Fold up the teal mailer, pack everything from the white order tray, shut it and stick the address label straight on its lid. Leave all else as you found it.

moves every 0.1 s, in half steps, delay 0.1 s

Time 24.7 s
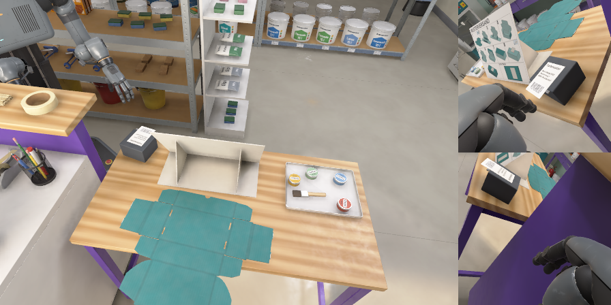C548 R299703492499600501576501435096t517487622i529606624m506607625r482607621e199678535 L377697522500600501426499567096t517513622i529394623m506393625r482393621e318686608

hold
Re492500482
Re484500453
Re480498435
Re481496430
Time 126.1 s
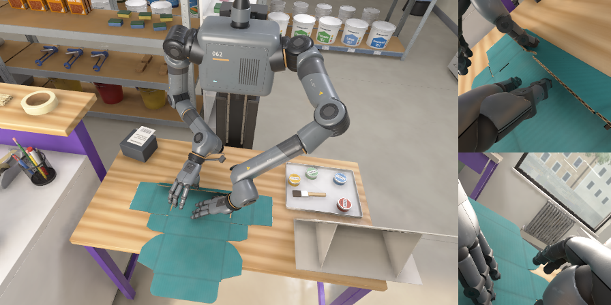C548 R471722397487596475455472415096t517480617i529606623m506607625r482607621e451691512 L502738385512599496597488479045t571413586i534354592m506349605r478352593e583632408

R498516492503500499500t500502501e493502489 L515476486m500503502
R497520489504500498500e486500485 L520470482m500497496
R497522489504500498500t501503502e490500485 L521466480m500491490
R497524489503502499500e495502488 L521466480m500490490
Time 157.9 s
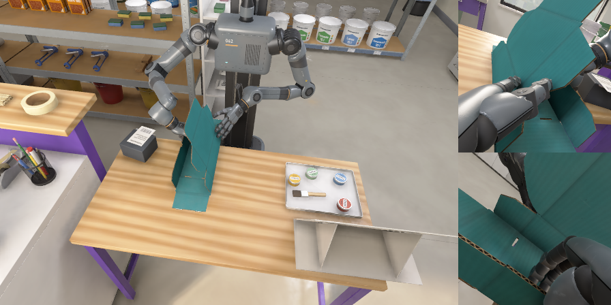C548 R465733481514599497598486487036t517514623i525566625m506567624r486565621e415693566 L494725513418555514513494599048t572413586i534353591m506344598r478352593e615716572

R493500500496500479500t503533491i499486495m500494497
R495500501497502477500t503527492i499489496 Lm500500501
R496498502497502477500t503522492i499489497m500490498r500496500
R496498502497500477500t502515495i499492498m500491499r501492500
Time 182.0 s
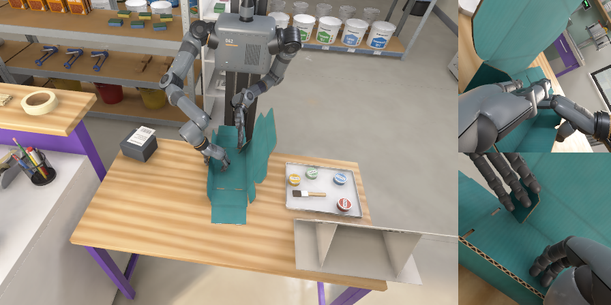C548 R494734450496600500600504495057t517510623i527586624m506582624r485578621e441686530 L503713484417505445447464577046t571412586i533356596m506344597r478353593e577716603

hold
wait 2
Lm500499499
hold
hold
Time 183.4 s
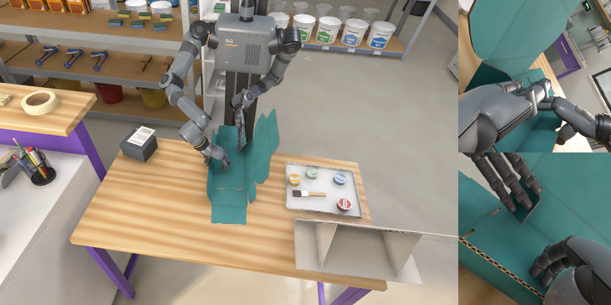C548 R494734450496600500600504495057t517510623i527586624m506582624r485578621e441687530 L504713484417505444447464576045t571412586i533356596m506345599r478353593e577717602

hold
Lm500499498
Lm500500499
L500500507500504500500
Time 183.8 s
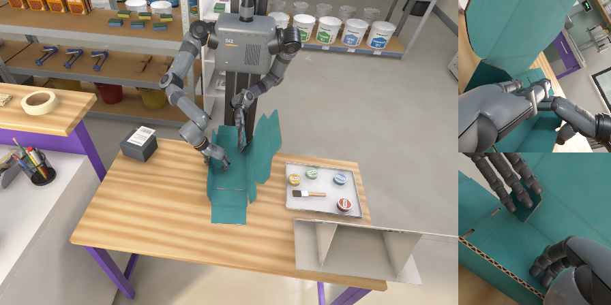C548 R494734450496600500600504495057t517510623i527586624m506582624r485578621e441687530 L504713484417505444447464576047t571412586i533356596m506342595r478353593e577717602

L500500528499516497500m500501500
L500500544501524494500
L500500551500526493500m500501502
L502502555499524490500m500502503e579492496
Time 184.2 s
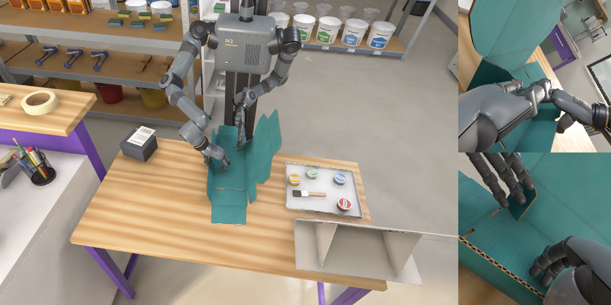C548 R494734450496600500600504495057t517510623i527586624m506582624r485578621e441687530 L503713490412507453454465581046t571412586i533356596m506343595r478353593e585717603

L505506559500520488500m500500502e572486503
L503510558499516486500
L490510552499516486500
L475508546498514487500
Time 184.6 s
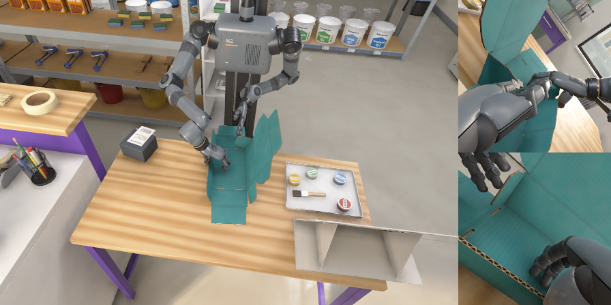C548 R494734450496600500600504495057t517510623i527585624m506582624r485578621e440687530 L504715503407515467464469588046t571412586i533356596m506343597r478353593e600714604

L466508542500512488500
L458510543500512488500e502504489
L457510542498512487500
L454512538499512486500
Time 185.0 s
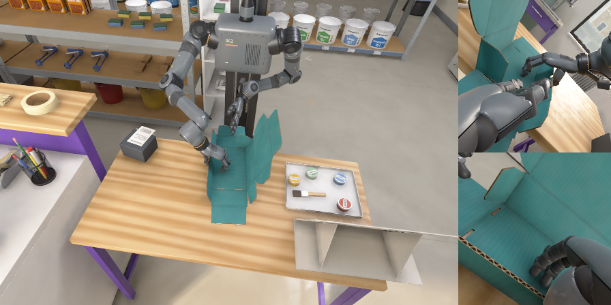C548 R494734450496600500600504495057t517510623i527586624m506582624r485578621e441687530 L497717514406523476470473591046t571412586i533356596m506343597r478353593e602713604

L447512531501510487500
L442510524501508487500
L440510518499506486500e454518480
L439510508499504486500e449516477
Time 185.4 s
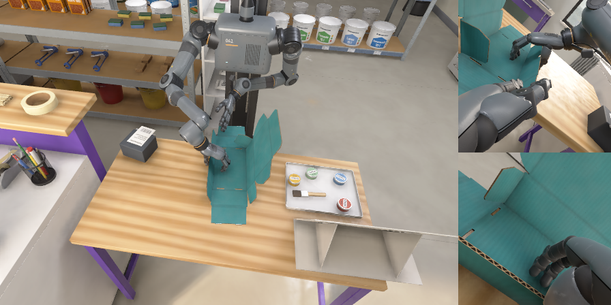C548 R494734450496600500600504495057t517510623i527585624m506582624r485578621e441687530 L486720522407533482474476593046t571412586i533356596m506343597r478353593e596716602

L438508496499502490500e440514476
L444506481499500495500e441512474
L463506460499498497500e452512472
L483504455501496498500e467508473
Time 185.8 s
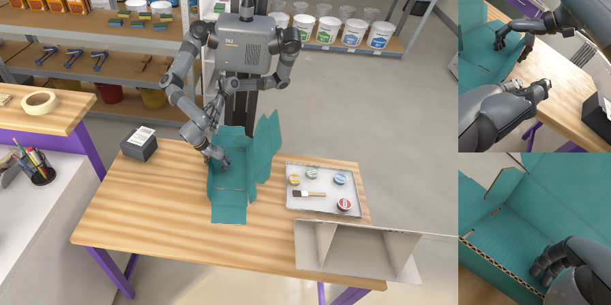C548 R494734450496600500600504495057t517510623i527586624m506582624r485578621e441686530 L473722521410540483473479594046t571412586i533356596m506343597r478353593e584719597

L495502474
hold
L501500498
hold
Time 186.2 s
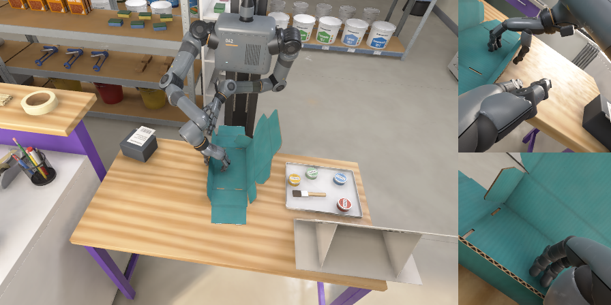C548 R494734450496600500600504495057t517510623i527586624m506582624r485578621e441686530 L470722515410541482471479593046t571412586i533356596m506343597r478353593e579720593

L504500498
L518498497
L533496496
L535494495e533500499
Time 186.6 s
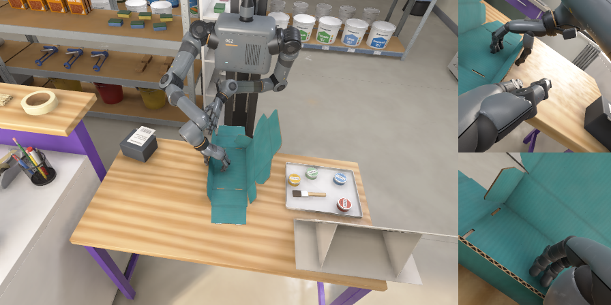C548 R494734450496600500600504495057t517510623i527586624m506582624r485578621e441686530 L473722515410541482471479593046t571412586i533356596m506343597r478353593e581720594

L535494493e539504481
Rt500496500i500502500m500506500r499510500 L532492489e545506466
Rr499509500 L532492484e542504464
Rt500496500i500503500m500507500r499508500 L532490482m500499499e532502477
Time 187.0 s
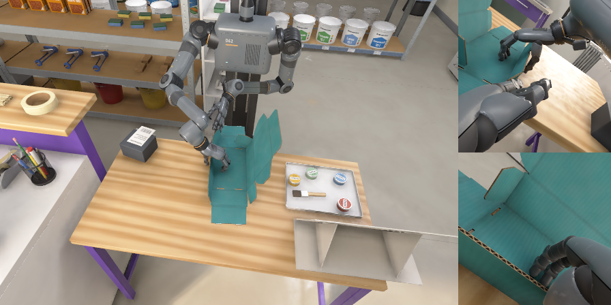C548 R494734450496600500600504494060t517509623i527586624m506584624r484583621e441686530 L480720513410541482472479593046t571412586i533356596m506344598r478353593e589721590

Ri500502501m500505501 L529490478m500499498
Ri500502501m500505501 L523492472m500498497
L521494468m500497495
L518496466
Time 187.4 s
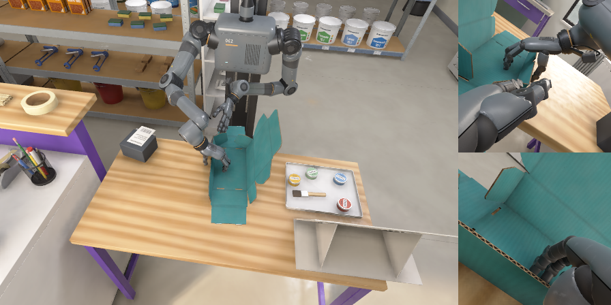C548 R493734450496600500600504494065t517506623i527587625m506588624r484588621e440687530 L486718509410541482472478593045t571412586i533356595m506345600r478353593e594721586

L512496463m500497495
L506498462m500497496
Ri500502500 L499502462e497504470
Rm500502501 L494504464m500499499e492504467
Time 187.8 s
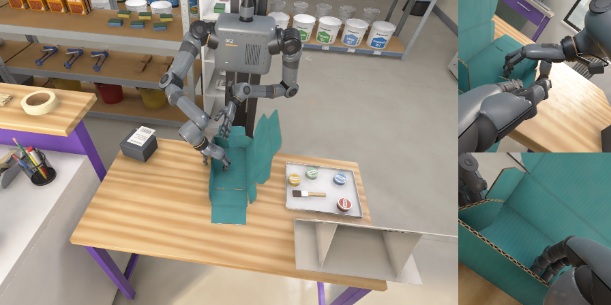C548 R493734450496600500600504494066t517506623i527587625m506589624r484588621e440687530 L488718501410541482472479593046t571412586i533356595m506343595r478353593e595722581

L488506465m500499500e487504471
L484508468e486504469
L484508472m500500501e494502464
Rm500502501 Le498502476
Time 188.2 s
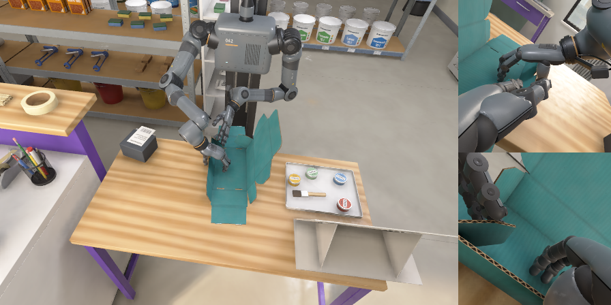C548 R493734450496600499600504495065t517506623i527587625m506589625r484588621e440686530 L485719494411541482471479593047t571412586i533356595m506342594r478353593e592722574

Lm500501502
Lm500501502
hold
Ri500503499 Lm500501502
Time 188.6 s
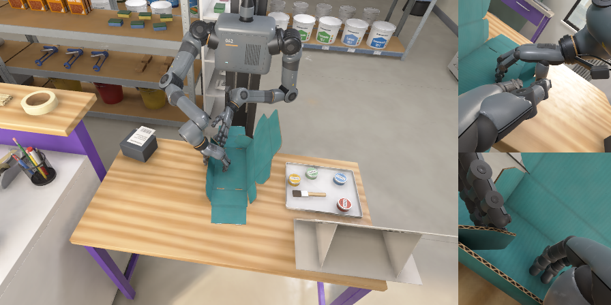C548 R494734450496600499600504495065t517506623i527588625m506588625r484588621e440687530 L485719493411541482471479593047t571412586i533356595m506343596r478353593e592723571

Lm500501501
Rm500502500
Ri500499500
Ri500498500
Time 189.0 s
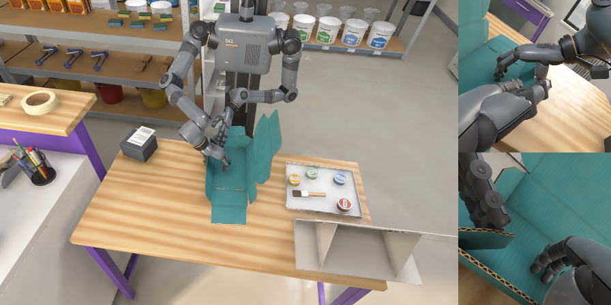C548 R494734450496600499600504495067t517506623i528590624m506588624r484588621e440687530 L485719493411541482471479593046t571412586i533356595m506344597r478353593e592723571

Rm500502501 L502500504
Ri500497500 L513496522
Ri500497501 L521496536
Rm500502502 L518500543499502495500
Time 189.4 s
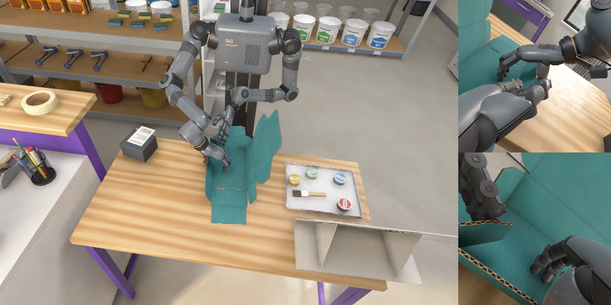C548 R494734450496600499600504495066t517506623i527589624m506588624r484588621e440687530 L487718496411541482471479593046t571412586i533356595m506344597r478353593e594722574

L510504546499506490500
Ri500498500 L502508548499508486500e517494510
Ri500498500m500503501 L499512548497508482500e513496505
L503512546496508479500e513496505
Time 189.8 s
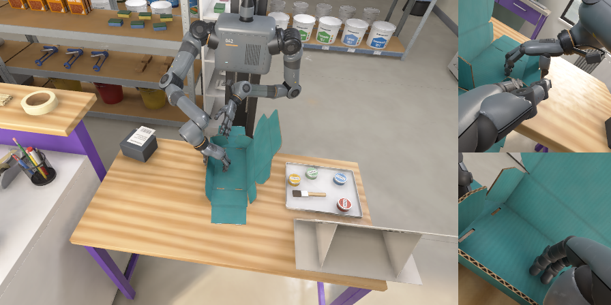C548 R494734450496600499600504495065t517506623i527587625m506588625r484588621e440687530 L489720507414548484473483595046t571412586i533356595m506344597r478353593e598721579

Ri500501500 L507512544496510479500e516496505
L511510541497510477500e515496502
L512510535499508478500
L507504520498506487500
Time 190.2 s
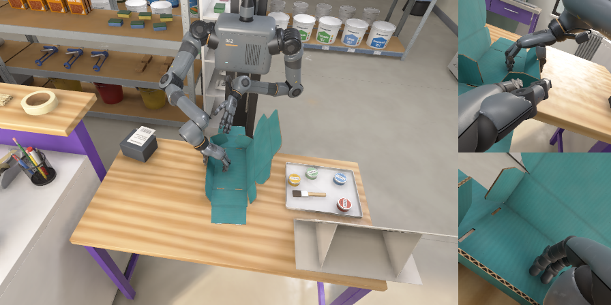C548 R494734450496600499600504495065t517506623i527587625m506588625r484588621e440687530 L491723517422562488477490597046t571412586i533356595m506344597r478353593e601720580

Ri500501500
hold
hold
Lt501502501i500499499
Lt506517511i499506507m500504505r500501501
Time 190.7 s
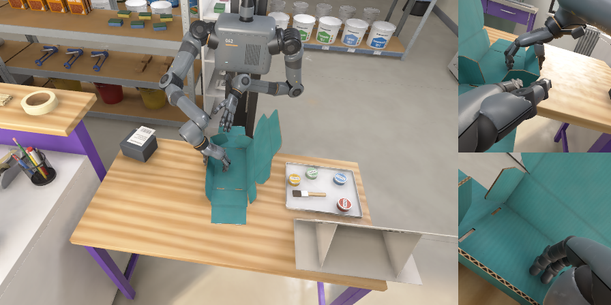C548 R494734450496600499600504495065t517506623i527588625m506588625r484588621e440687530 L492723519424564489479491597046t571412586i533356595m506344597r478353593e602720580

Lt498550530i498515515m500516516r501508510
Lt470578537i496531525m500527521r502517517
Lt447577526i496532521m500536519r504533524
Lt450555509m500533512r503531518
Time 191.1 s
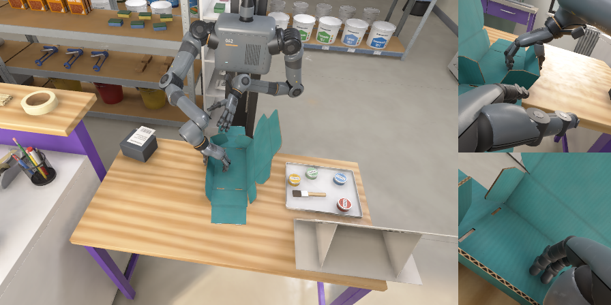C548 R494734450496600499600504495065t517506623i527588625m506588625r484588621e440687530 L492723519424564489479491597083t560471621i531377615m506365616r479365606e602720580

Lt473530498r502519509
Lt487513496m500510502r501510503
hold
hold
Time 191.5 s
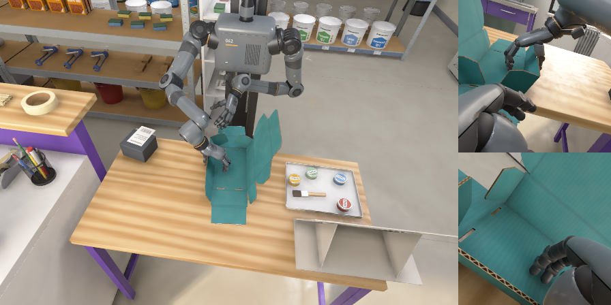C548 R494734450496600499600504495065t517506623i527588625m506588625r484588621e440687530 L492723519424564489479491597096t520511622i529394623m506392624r482391620e602720580

Lt498501500
Rm500503500 L506498494493502496500t499488502i499511502m500506500r501507500
L516494489482506487500t499482502i498517502m500512500r501512500
L523492485475508483500t500483501i498516501m500513500r501513500
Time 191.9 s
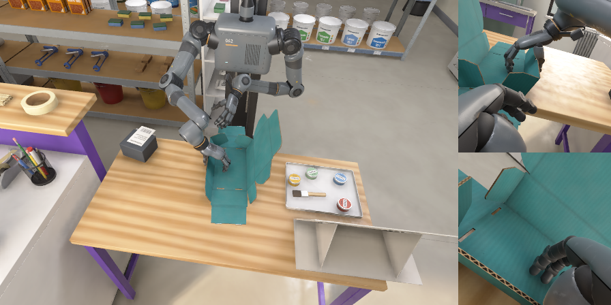C548 R494734450496600499600504495066t517506623i527588625m506588624r484588621e440687530 L493723518426566487480496598093t517507623i528400624m506396624r482397621e602720580

L524492484472508481500t500489500i499512500m500513500r501513500
Rm500503501 L525492482472508481500t500496500i500504500m500512500r501512500
L525492482471510483500t500496500m500501500r501506500
L524492484471510483500t500491500i500503500m500500501r500504500e538484471
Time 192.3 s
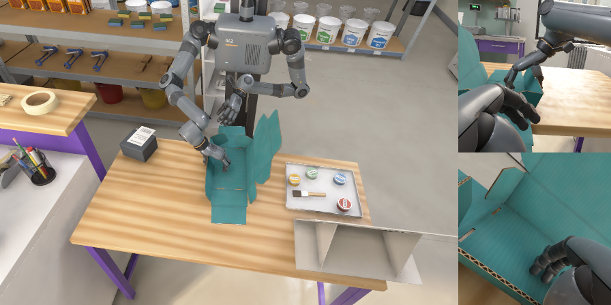C548 R494734450496600500600504494066t517506623i527588625m506589624r484588621e440687530 L499721514435572477487519597063t517493624i527414625m506412624r484414621e608718575

L524494484472508481500t500498500i500502500m500502500e534484469
Ri500500499m500502501 L525494482472508481500t500497500i500502500m500503500
L524494484472510481500t500491499i500506500m500506499
L524492484472510481500t500502500i500501500m500503500
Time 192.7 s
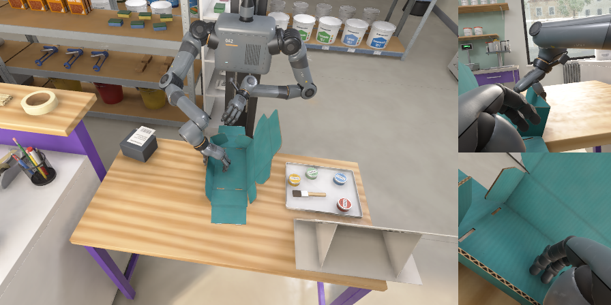C548 R494734450496600499600504495066t517506623i527588624m506588624r484588621e440687530 L504720511443574465498542591057t517488624i527416625m506413625r484416621e616715569

Ri500500501 L524492484472508481500
Ri500500501 L524492484471508483500
L524494484471510483500
L528498484472506484500i500499500
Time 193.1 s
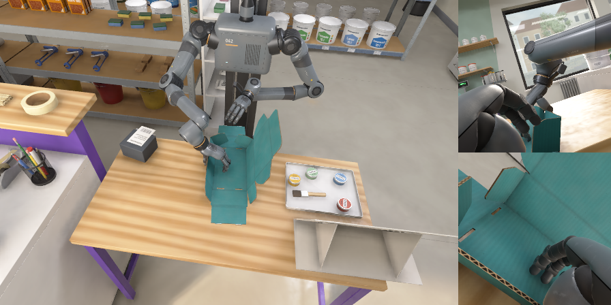C548 R494734450496600499600504495066t517506623i527588625m506588624r484588621e440687530 L510718507451572452512560579057t517490624i527417625m506416625r484416621e624710565

L533502487472504484500e534470485
Rm500503501 L542508495470498487500e538466495
L556516503468490495500e536466510
L565522508468486500500e534468518
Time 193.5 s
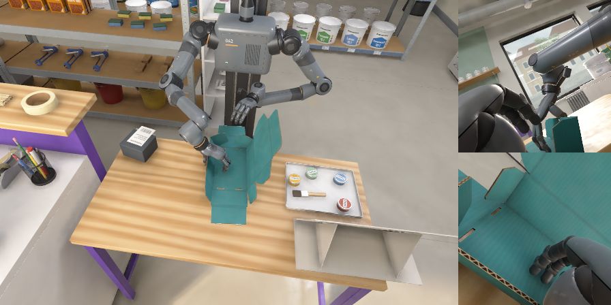C548 R494734450496600499600504495066t517506623i527588625m506588624r484588621e440687530 L519718505458565436519575563058t517490624i527416625m506416625r484416621e632703563

Ri500499500 L567524509469484501500e528472516
L568524507469484501500e521478512
L566524506468484500500e514486511
L560534505469484501500e501500510
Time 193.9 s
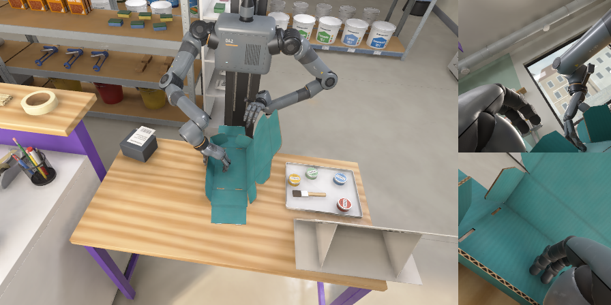C548 R494734450496600499600504495066t517506623i527588625m506588624r484588621e440687530 L534723506467547418513588545058t517490624i527416625m506416625r484416621e638696566

L549552503471484502500e486516508
L536568505474484505500
L527580505475486506500
L514588504478488506500
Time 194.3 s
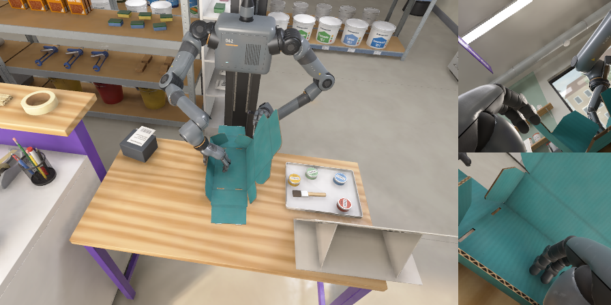C548 R494734450496600499600504495066t517506623i527588625m506588624r484588621e440686530 L544734507476526407507597525058t517490624i527416625m506416625r484416621e636699568

L497590501481490505500
Ri500499500 L482588499486490504500
L475586499489492503500
L460566502492492502500
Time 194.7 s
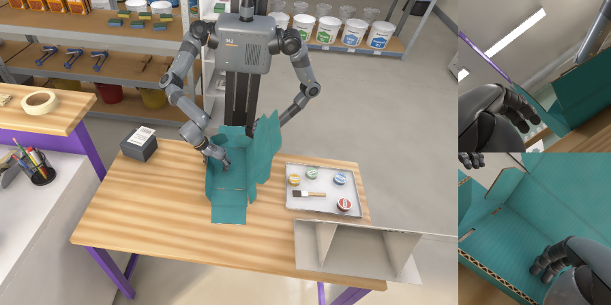C548 R494734450496600499600504495065t517506623i527588625m506588624r484588621e440687530 L543752507482511402502599511058t517490624i527416625m506416625r484416621e620712568

L434530505496490500500
L417506507498488499500
L414498507500488500500
L413496506500488500500
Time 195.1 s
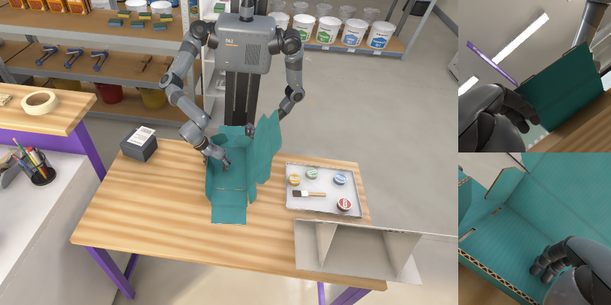C548 R494734450496600499600504495065t517506623i527588625m506588624r484588621e440686530 L529758509489506401500600506058t517490624i527416625m506416625r484416621e601720568

L410496507498488499500
L429496507498492499500
L468498502
L496500500
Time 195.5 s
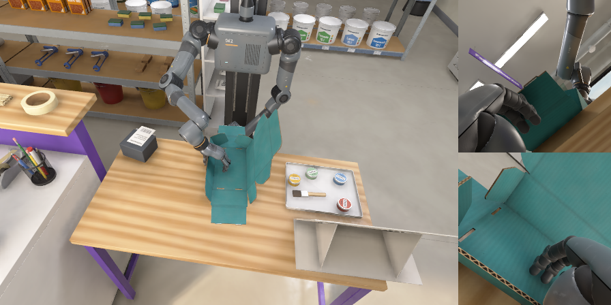C548 R494734450496600499600504495066t517506623i527588625m506589624r484588621e440686530 L512757511497504400500600504058t517490624i527416625m506416625r484416621e582723568

hold
hold
L499484497
L501466498
